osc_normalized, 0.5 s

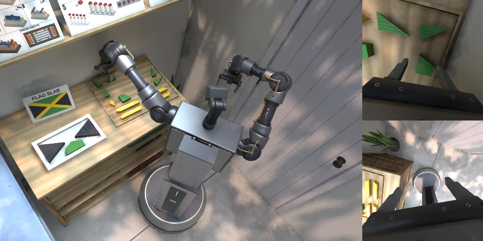R 456 -25 274, 0 0 -100, 0 -100 0, 110. L 328 733 73, 0 0 -100, 55 83 0, 72. Base. Camera -751 62 1574, 54 5 -84, 35 -92 17

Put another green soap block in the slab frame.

[0.000, 0.000, 0.000, 0.000, 0.000, 0.000, -1.00, 0.158, -0.020, -0.038, -0.003, 0.007, -0.024, -0.31, 0.000, 0.000, 0.000]
